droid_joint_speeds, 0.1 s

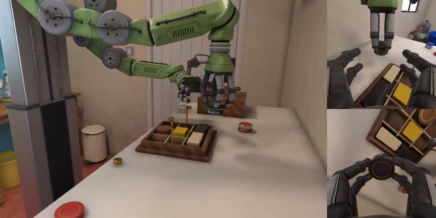R joints -16 48 20 35 133 130 19, 660 -36 169, 0 0 -100, -64 77 0, 40, tips 18 -28 146, 18 28 146, -18 29 146, -18 -29 146. L joints 6 -30 72 42 99 -65 18, 595 43 174, 63 -76 -18, -77 -64 0, 86, tips 18 51 147, 18 -51 147, -18 -51 147, -18 51 147. Torso joints 843. Base. Camera 763 -740 333, -36 90 -26, 93 37 0

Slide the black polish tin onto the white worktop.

[0.00, 0.00, 0.00, 0.00, 0.00, 0.00, 0.00, 0.80, 0.000, 0.000, 0.000, 0.000, 0.000, 0.000, 0.000, 0.000, 0.000, 0.000, 0.000, 0.000, -0.18, 0.33, -0.16, -0.18, -0.07, 0.22, -0.04, 0.33, 0.000, 0.000, 0.000, 0.000, 0.000, 0.000, 0.000, 0.000, 0.000, 0.000, 0.000, 0.000, 0.000, 0.000, 0.000, 0.00]
